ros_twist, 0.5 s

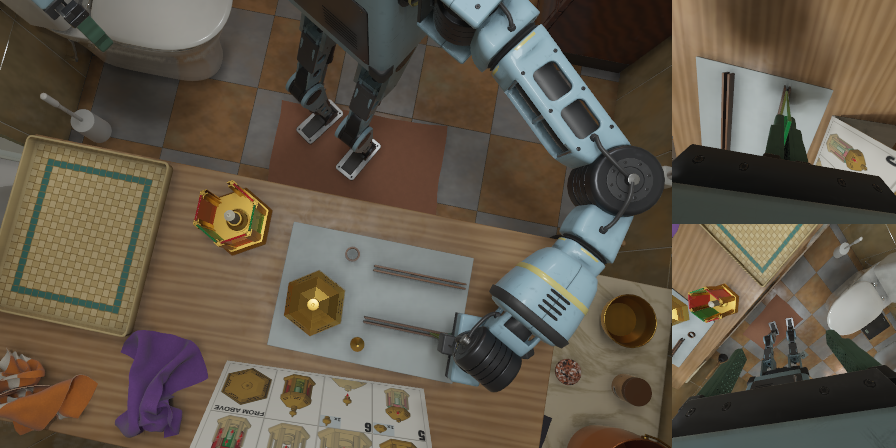R 414 -123 429, 0 0 -100, 0 -100 0, 110. L 364 627 118, 0 1 -100, 85 53 1, 3. Base. Camera 431 386 1028, -9 -8 -99, -68 73 0

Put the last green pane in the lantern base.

right_twist: {linear: {x: 0.000, y: 0.000, z: 0.000}, angular: {x: 0.00, y: 0.00, z: 0.00}}
right_gripper: {position: 0.110}
left_twist: {linear: {x: 0.029, y: -0.151, z: 0.134}, angular: {x: -0.01, y: 0.00, z: 0.15}}
left_gripper: {position: 0.000}
cmd_vel: {linear: {x: 0.000, y: 0.000}, angular: {z: 0.000}}
